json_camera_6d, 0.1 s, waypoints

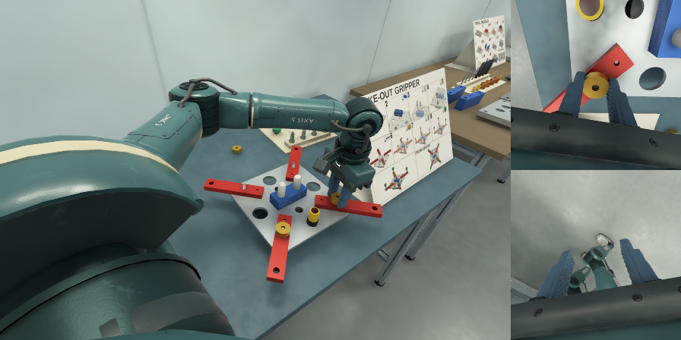R 485 417 55, 0 77 64, -5 64 -76, 60. L 194 65 593, 0 77 64, -36 -60 72, 29. Base. Head 50 40. Camera 521, 0 -77 -64
{"right": {"position": [0.485, 0.417, 0.055], "rotation": [0.999, 0.027, -0.038, -0.046, 0.643, -0.765], "gripper": 0.060}, "left": {"position": [0.194, 0.065, 0.593], "rotation": [-0.933, 0.230, -0.276, -0.359, -0.598, 0.716], "gripper": 0.029}, "base": [0.000, 0.000, 0.000], "head": [0.871, 0.699]}

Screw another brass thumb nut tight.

{"right": {"position": [0.486, 0.417, 0.054], "rotation": [0.999, 0.026, -0.035, -0.044, 0.644, -0.764], "gripper": 0.060}, "left": {"position": [0.195, 0.064, 0.594], "rotation": [-0.929, 0.237, -0.285, -0.371, -0.595, 0.713], "gripper": 0.044}, "base": [-0.001, 0.000, 0.000], "head": [0.864, 0.697]}
